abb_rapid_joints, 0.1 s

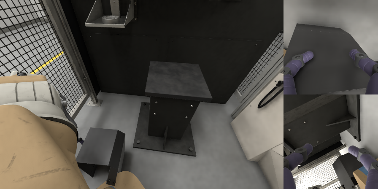R joints 49 38 -79 77 4 29 -119, 435 -80 249, 36 90 -23, -50 -2 -87, 66, tips 0 -42 146, 0 41 146. L joints 6 73 -105 98 59 -13 -47, 78 459 172, 39 -7 -92, 47 87 14, 66, tips 0 43 146, 0 -40 146. Torso joints 6. Head 53 44. Camera 196 66 864, 43 57 -70, 80 -60 0
T_ROB_R: MoveAbsJ [48.6,37.8,-78.7,77.1,3.8,29.0,-119.4], vmax, fine, tool0;
T_ROB_R: g_MoveTo 65.8;
T_ROB_R: Set_thumb [0.0,-41.6,145.9];
T_ROB_R: Set_index [0.0,40.8,146.5];
T_ROB_L: MoveAbsJ [5.8,72.6,-104.9,97.6,59.5,-12.9,-47.4], vmax, fine, tool0;
T_ROB_L: g_MoveTo 66.5;
T_ROB_L: Set_thumb [0.0,42.9,146.3];
T_ROB_L: Set_index [0.0,-40.1,146.3];
Set_torso [5.6];
Set_head [53.0,44.0];

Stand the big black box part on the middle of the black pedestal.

T_ROB_R: g_MoveTo 66.1;
T_ROB_R: Set_thumb [0.0,-41.8,145.9];
T_ROB_R: Set_index [0.0,41.1,146.5];
T_ROB_L: MoveAbsJ [5.8,71.9,-104.6,98.0,59.8,-13.7,-47.9], vmax, fine, tool0;
T_ROB_L: g_MoveTo 68.2;
T_ROB_L: Set_thumb [0.0,42.7,146.3];
T_ROB_L: Set_index [0.0,-41.6,146.5];
Set_head [53.1,44.1];
